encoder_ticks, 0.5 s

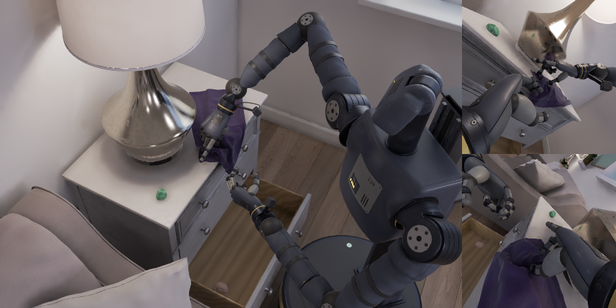R joints 17 106 -47 112 -41 20 112, 422 -434 759, 17 -2 -99, 75 65 12, 65, tips 13 20 125, 26 140 101, 4 60 125, -10 40 66, -22 39 59. L joints 33 2 -80 84 35 3 84, 347 -302 749, -41 -91 -3, -91 41 -7, 44, tips 15 -17 124, 24 -77 125, 6 -76 125, -10 -41 66, -22 -39 60. Torso joints 532. Camera 692 661 2007, -19 -63 -75, -96 28 1
2237,3250,1510,3324,1582,2275,3321,65,13,20,125,26,140,101,4,60,125,-10,40,66,-22,39,59,2429,2072,1134,3001,2452,2079,3000,44,15,-17,124,24,-77,125,6,-76,125,-10,-41,66,-22,-39,60,532

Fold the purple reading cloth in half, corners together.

1972,3293,1768,3321,1393,2309,3553,66,14,20,125,26,141,101,4,59,125,-10,40,66,-21,39,59,2429,2071,1133,3000,2452,2078,3000,45,15,-16,124,24,-77,125,7,-77,125,-10,-40,66,-22,-39,59,532
